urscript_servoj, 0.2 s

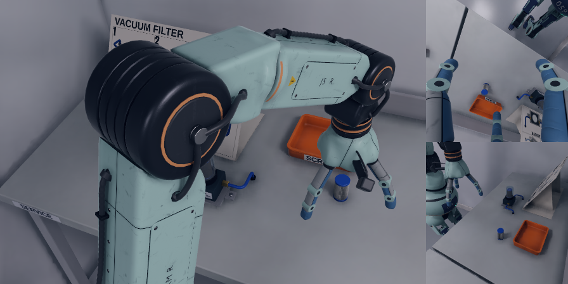R joints 22 4 109 3 60 -113, 379 -146 242, 0 0 -100, 0 100 0, 142, tips 0 -82 147, 71 41 147, -71 41 147. Torso joints 280. Base. Camera -180 -233 917, 61 36 -70, 43 -90 -10
servoj([0.3784, 0.0722, 1.9031, 0.0566, 1.0438, -1.9746])
rq_move(0)
set_thumb([0.000, -0.082, 0.147])
set_index([0.071, 0.041, 0.147])
set_middle([-0.071, 0.041, 0.147])
set_torso([0.280])
set_base([0.000, 0.000, 0.0000])

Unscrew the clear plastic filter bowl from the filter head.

servoj([0.3848, 0.0628, 1.9120, 0.0595, 1.0421, -1.9825])
set_base([0.031, 0.010, -0.0020])
